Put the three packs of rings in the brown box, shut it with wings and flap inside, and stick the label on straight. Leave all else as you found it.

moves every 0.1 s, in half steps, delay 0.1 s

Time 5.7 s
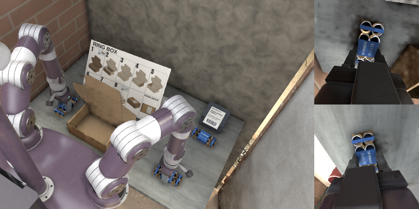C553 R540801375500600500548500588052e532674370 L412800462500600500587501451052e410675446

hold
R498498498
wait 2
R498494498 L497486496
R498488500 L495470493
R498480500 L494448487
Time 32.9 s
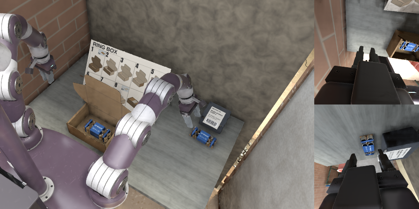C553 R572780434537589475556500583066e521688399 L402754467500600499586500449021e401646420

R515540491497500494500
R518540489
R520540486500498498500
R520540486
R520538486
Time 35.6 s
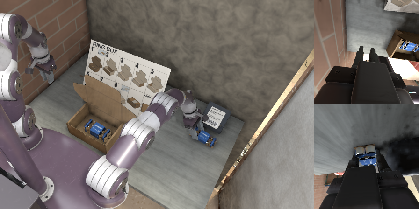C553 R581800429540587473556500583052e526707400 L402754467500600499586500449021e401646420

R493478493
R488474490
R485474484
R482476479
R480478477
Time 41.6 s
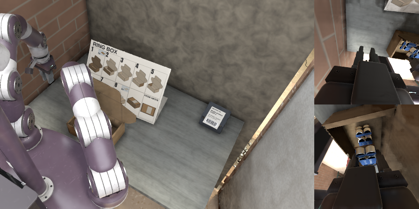C553 R453777431529594483551500586052e455673397 L402754467500600500586500449021e401646420

R498528498499500496500
R500512498
hold
hold
hold
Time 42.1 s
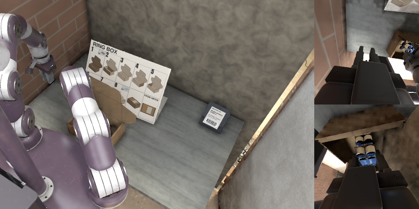C553 R452784432531593482551500586052e453679399 L401754467500600499586500449021e401646420

R500500498
R500502498
R500504498
R500506498
R499506496500500498500
R499506496
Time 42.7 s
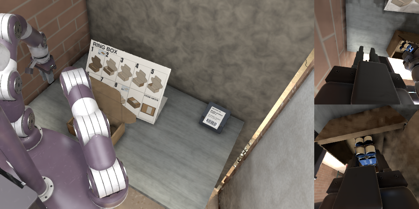C553 R452785432531593482551500586052e453681400 L402754467500600499586500449021e401646420

R500504498
R499506496498500498500
R497508496
R498508498
R498508498
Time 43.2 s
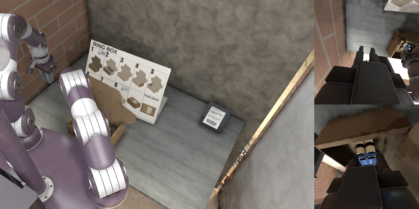C553 R452787432534592480551500586052e451683400 L402754467500600499586500449021e401646420

R498510498503500504500
R498512498
R500512500
R500508498
hold
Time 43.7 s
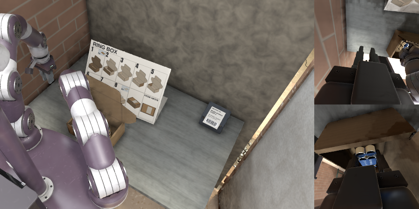C553 R451789432535591479551500586052e451686401 L401754467500600499586500449021e401646420

Re499494506
hold
hold
hold
R502498498500500500500
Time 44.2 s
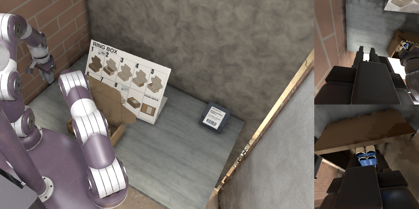C553 R451789432535591479551500586052e451685401 L401754467500600499586500449021e401646420

Re500500500
Re501504496
Re501506494
R500498498500500500514e501506494
Re501506496
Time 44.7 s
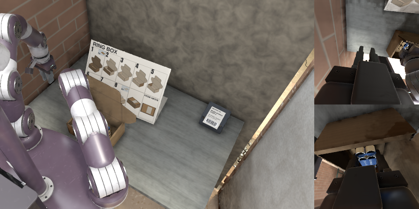C553 R451789432535591479551500586052e450685402 L402754467500600499586500449021e401646420

Re501506496
R500498498500500500500e501506496
Re501506496
Re501506496
Re501506496
Re501506496
Re501506496
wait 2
R501488496500500502460
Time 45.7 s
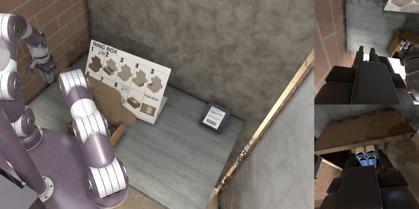C553 R451789432535591479551500586066e450685402 L402754467500600499586500449021e401646420

R501474496503500504480
R501452496505500507500
R503434493506500509511
R514434489507500507500
R531446482509500504494
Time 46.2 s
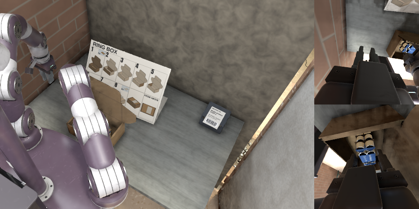C553 R451780431531594482551500586063e453675399 L402754467500600499586500449021e401646420

R550468473512500500500
R565484464513500496495
R572490461515500495500
R572492461515498495494
R574492460515498495500
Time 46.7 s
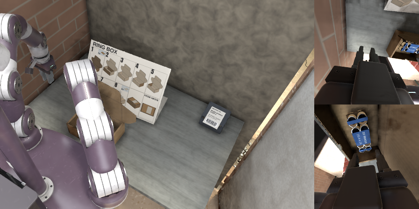C553 R465773425530595493551490586051e461661391 L402754467500600499586500449021e401646420

R574492460515500495495e533468482 Le500502500
R571490463516500497500
R559490469514498499497
R543492478514496510500
R526490487515494518500
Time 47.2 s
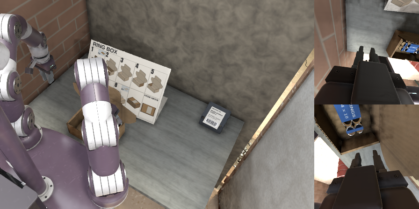C553 R481771417532595506550478584037e470652385 L402754467500600499586500449021e401646420

R517490491516494522500
R511490494514494524496
R511490494515492526500
R511490492515492526500
R510488490515492526500
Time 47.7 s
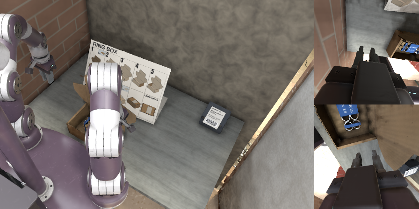C553 R487769415511597522549476584033e481648376 L402754467500600499586500449021e401646420

R511486492515494526497
R511482494515494526500
R510474498515494526500e532496472
R507458503511494526500
R503446506509494529500
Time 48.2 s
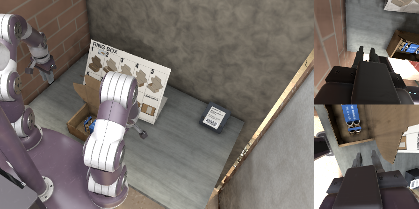C553 R490765413489594533549476583030e490647366 L402754467500600499586500449021e401646420

R504438509507494529500
R504434511507496529500
R504432509507496529500
R503430508507494529500
R504428509507494529500
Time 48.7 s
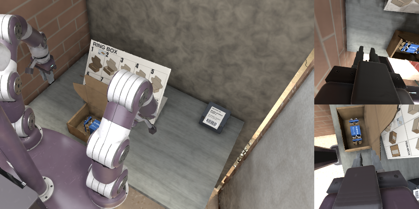C553 R491750416464585539551482584030e496640361 L402754467500600499586500449021e401646419

R504434513506496531500
R501444526506496531500
R495454538506496531500
R490466546505498530500
R488474547505500528500
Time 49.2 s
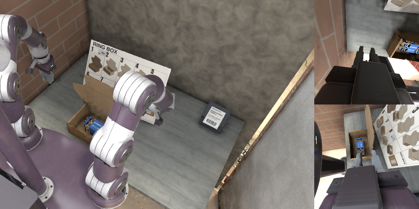C553 R491732421439568541551493586030e501640361 L402754467500600500586500449021e401646419

R489480539504500522500
R492486526503500516500
R496492511
hold
hold
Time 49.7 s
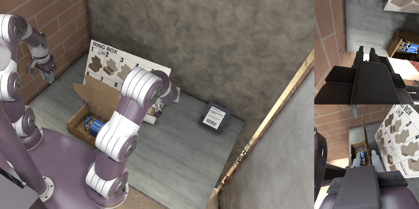C553 R489728430429556542551500586030e505644367 L402754467500600499586500449021e401646419

hold
R496504503500500500497
R491510508500500502493
R480520512
R472530513502500502493
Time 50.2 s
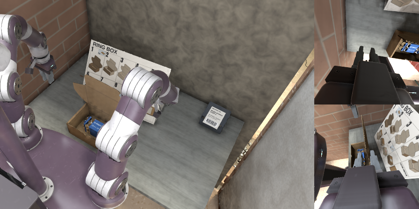C553 R488729431429556542551500586023e505645368 L402754467500600499586500449021e401646419

R468534514
R468532516
R476522512
R483514507500500502500
hold
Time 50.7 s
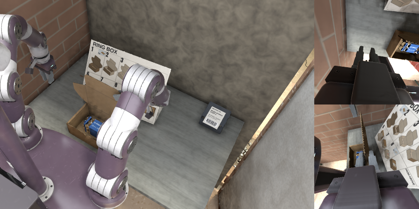C553 R481737435428555543551500586016e504649375 L402754467500600499586500449021e401646419

R498500498502500500497
hold
R500498498500500500495
hold
R500498498500500500497
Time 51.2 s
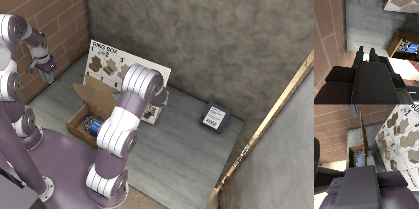C553 R480738436428554543551500586007e504649376 L402754467500600499586500449021e401646419

hold
hold
hold
R500498498504500497500
R498496498507500495500
R495496497513500492500
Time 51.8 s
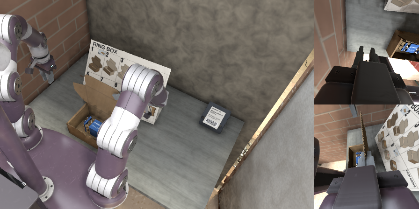C553 R480738436428554544551498586006e504649376 L402754467500600499586500449021e401646419

R495496495516502489500
R497498494520502488500
R497498494524500486500
R499500494524500486500
R499500494522500486500
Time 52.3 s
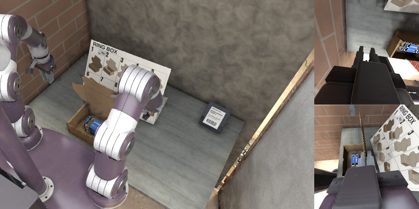C553 R479738435434553553550478584006e502648373 L402754467500600499586500449021e401646419

R501500496522502486500
R501500494524502486500
R499500494523502484500
R499502494524500486500
R499502496524500486500
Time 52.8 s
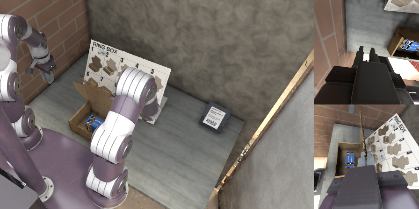C553 R478738434440549563546456577006e501647371 L402754467500600499586500449021e401646419

R499502496524500486500
R499504496524500486500
R497504496524502486500
R497504496524502488500
R497504496522500488500
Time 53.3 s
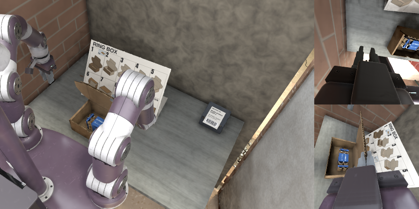C553 R478739433446542573539436566006e500650371 L402754467500600499586500449021e401646419

R498506498522500486500
R498506498524500486500
R498506498524500488500
R498508500522500488500
R498508500520500488500
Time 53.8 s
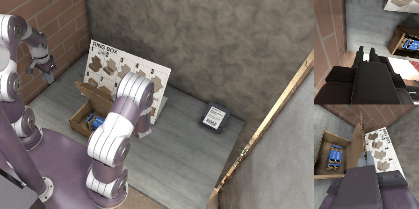C553 R478741433451532581530419551006e501654373 L402754467500600499586500449021e401646419

R496508499520498488500
R496506501517498491500
R498504500509500496500
R498502500504500499500
hold
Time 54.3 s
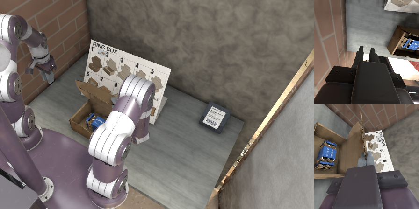C553 R478742433453525585523411539006e502659376 L402754467500600500586500449021e401646419

hold
R498502498502500500500
R496502499506500497500
R496504499511500494500
R498504498517500491500
R497506496519498491500
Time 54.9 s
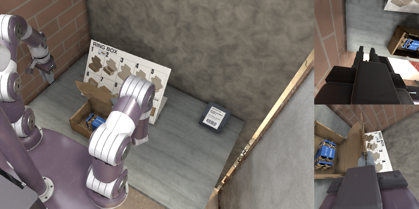C553 R477742433454523585521409536006e502661377 L402754467500600500586500449021e401646419

R497506496519498491500
R497506496520500488500
R497506496520500488500
R497506496520500488500
R497506496521500490500
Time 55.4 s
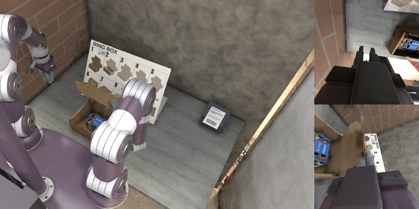C553 R477744432456512589510402518006e503669380 L402754467500600500586500449021e401646419

R498508498521498490500
R498508498518498489500
R498508498518500489500
R498506498521500490500
R498506498521500490500
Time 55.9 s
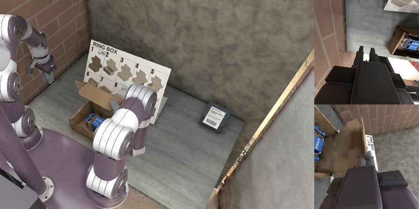C553 R477746432456502590501400502006e505677383 L402754467500600500586500449021e401646419

R498506498518498489500
R500506498518498489500
R500506498520500488500
R500506498520500488500
R500508498521500490500
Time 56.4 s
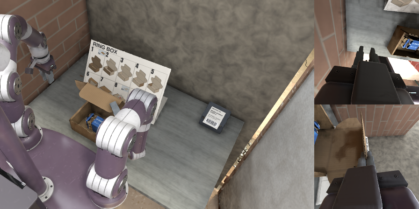C553 R477747432455489589489402482006e506686385 L402754467500600499586500449021e401646419

R500508500519498491500
R500508500518498489500
R500506498520500488500
R500506498520500488500
R500506500518500489500
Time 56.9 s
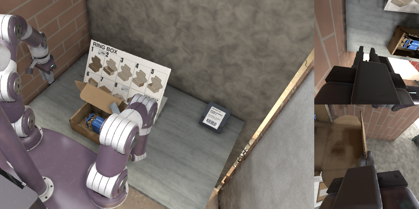C553 R477749432453478586479409465006e507694386 L402754467500600500586500449021e401646419

R500508500518500489500
R500506500520500488500
R502506500520500488500
R502504500518500489500
R502504500516500489500
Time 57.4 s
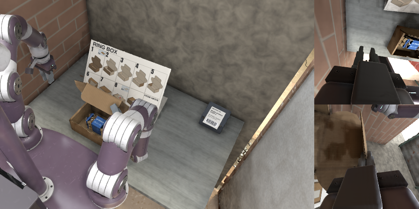C553 R477751433451468581471418450006e507702387 L402754467500600500586500449021e401646419

R502502500513500492500
R502502500507500495500
hold
hold
hold
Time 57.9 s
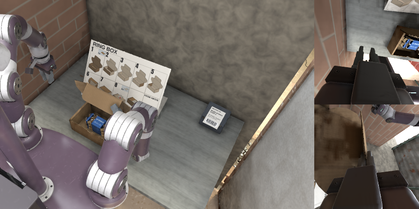C553 R478752433448463577465427442006e508705387 L402754467500600499586500449021e401646419

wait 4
R499498496498500502503
R499498496495500505506
R499496494489500508500
R497496494483498509505
R497494494482498511500
R499494496482500511504
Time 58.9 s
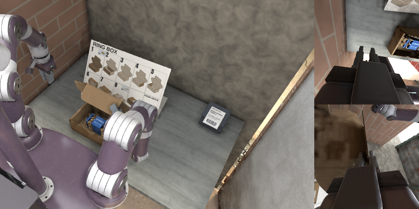C553 R478751433450466579468422446018e508703387 L402754467500600499586500449021e401646419

R499494496480500512500
R497492494480500512507
R497492494482500511500
R499492494482500511507
R499492496480500512500
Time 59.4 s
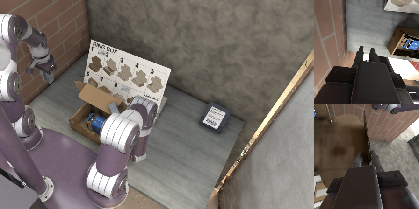C553 R477750432453477585478410463029e507695386 L402754467500600499586500449021e401646419

R499490496480500512507
R497492496482500511500
R497492496484500511500
R497494496487498508500
R499496496493498505500
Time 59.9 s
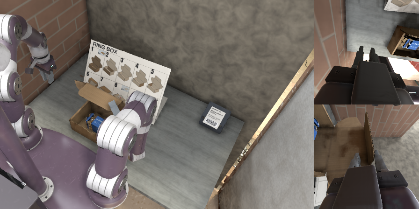C553 R477748432455487589488403480043e505687385 L402754467500600499586500449021e401646419

R499498496496500503500
R500498498
R500498498500500500503
hold
hold
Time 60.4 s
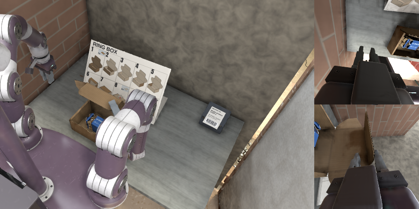C553 R477748432455490589490402484043e505686384 L402754467500600499586500449021e401646419

hold
hold
R508496490498502502500 L502498498
R519496480493506505500 L504500501500502498500
R533494468488510510500 L509500503499506496500
R544494460482512515497 L511500502499508496500
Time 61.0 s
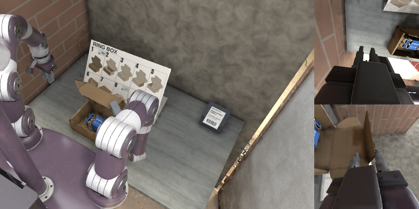C553 R479747429458492590492401488046e507685383 L402755468501600499586499448021e401646420

R546494463478514516500 L513500504499508496500
R544496472477514518500 L513500506499508496500
R537498481479516518500 L514500508499508496500
R530500488479516518497 L514502508501508496503
R527502491477516518500 L514502508501508494500
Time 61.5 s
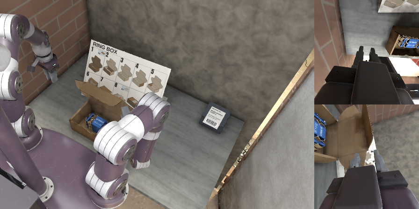C553 R490747422471505596508401507040e514677374 L406755469504600498581496442021e402648422

R525502491477516518500 L511502506499506494500
R526502489477516518500 L511502506499506494500
R528502489477516516497 L511502506499508496500
R528502489477516516500 L511500506499508496500
R526502489477516518500 L513500506499508494500
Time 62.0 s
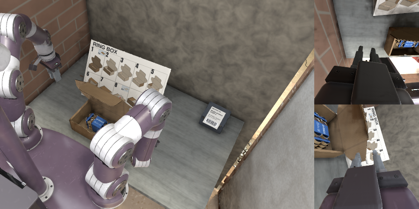C553 R498748420483522596526407526037e514668370 L409756472508600497577492436024e402649425

R526502489477516518500 L513502504499508494500
R526502487477514516496 L513502506501508496500
R526504487478514516500 L513502506501508496500
R526504487477516518500 L513502504499508494503
R524504488477516518500 L513502504499508494500
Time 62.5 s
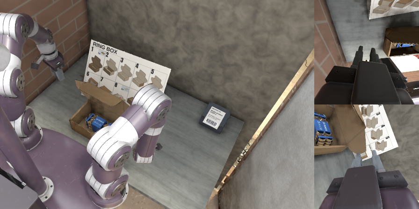C553 R505749417490539592545420539033e512659365 L413757474512599495571488431024e403651427

R522504488477516516497 L511500506499508496500
R524504488477516516500 L512500508499508496500
R523504492477516518500e478472480 L511502506499508494500
R518506501477516518500 L513502506499508494500
R512508508477516516500 L511502506499508496500
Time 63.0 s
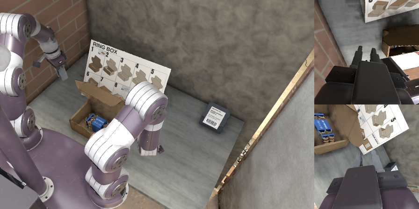C553 R510750415495555583562436546030e508650360 L416758476516599493566484427027e403653430

R510510512477516516500 L513502506499508496500
R509510515477516516500 L513502506499508494500
R509510515477516518500 L513502504501508494500
R506510513477514518500 L511502504501508496503
R506508511477514518500 L511500506499508496500
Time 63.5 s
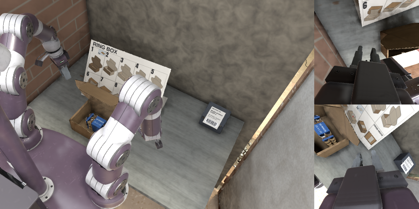C553 R513754419496572569579460547030e504646362 L419759478520598491559481422027e404655432

R506508513477514518500 L513500506499508494500
R506508513477516518500 L513502504499506494500
R506510513477516518500 L511502502499508496500
R506510513477516518500 L512500500499508496500
R506510513477516518500 L513502496499508494500
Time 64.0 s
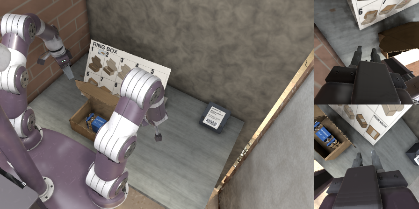C553 R515756423491583554588481543030e504645367 L422760480523597489553478418030e405657435

R506508513479516518500 L513502494499508494500
R504508513479516518500 L511502492499508496500
R502508512477516518500 L511500492499508496500
R498508511477516516500 L511500492499508494500
R491508506477516516500 L510500490499508494500
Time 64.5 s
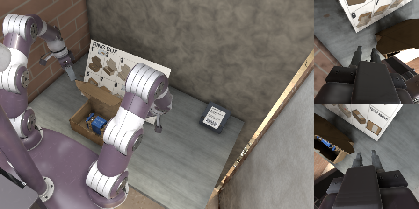C553 R516759427484591538595504531030e507647374 L425760479526596486546475415030e406659436

R482508501477516518500 L510502488499508494500
R477506498477516518500 L512502490499506496500
R477504498478516516500 L510500490499506496500
R483502497484512511500 L509500492499506496500
R489502498491506508500 L507500495
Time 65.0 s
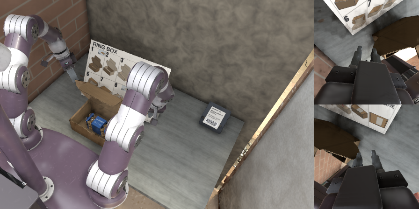C553 R512761428473594520596525513030e507651380 L429761477529594483538472412030e406659436

R496500499497502505500
hold
hold
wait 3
L501498496
hold
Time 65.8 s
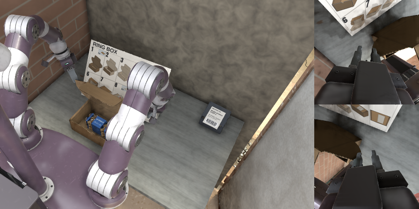C553 R511761428471594518596528511030e508652381 L429762476529594482537472412030e406660437

hold
R499500496 L499498496
R497500492 L497498492
R494498489 L494498491
R494498489 L494498489
